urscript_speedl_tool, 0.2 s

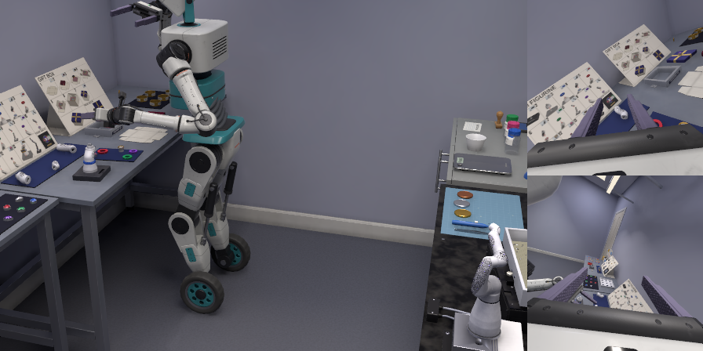R -580 498 2861, -55 7 -83, -82 -21 53, 128. L -704 859 2631, -71 25 66, 70 36 62, 57. Base. Camera 1041, 0 39 92, 100 0 0

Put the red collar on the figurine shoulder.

speedl(in_tool([0.000, 0.000, 0.000, 0.00, 0.00, 0.00]), a=5) # right
rq_move(0) # right
speedl(in_tool([0.078, 0.078, 0.112, -0.56, -0.22, -0.31]), a=5) # left
rq_move(141) # left
set_base([0.000, 0.000, 0.00])
